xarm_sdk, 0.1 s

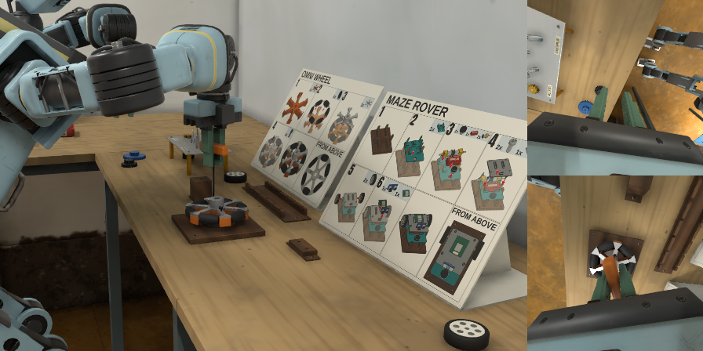R 400 -376 133, 0 0 -100, 97 24 0, 15. L 374 80 162, 0 0 -100, -100 3 0, 26. Base. Camera -154 -1483 430, 50 83 -26, 86 -51 2
right.set_servo_cartesian([399.6, -375.8, 132.9, -179.9, 0.0, 104.0])
right.set_gripper_position(115)
left.set_servo_cartesian([373.8, 79.6, 161.7, -179.8, -0.1, -91.5])
left.set_gripper_position(205)
base.move(0.0, 0.0, 0.0)

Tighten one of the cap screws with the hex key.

right.set_servo_cartesian([398.7, -375.4, 131.9, -179.9, 0.0, 132.5])
right.set_gripper_position(1)
left.set_servo_cartesian([373.8, 79.5, 161.8, -179.8, -0.1, -91.5])
base.move(0.0, -0.2, 0.0)
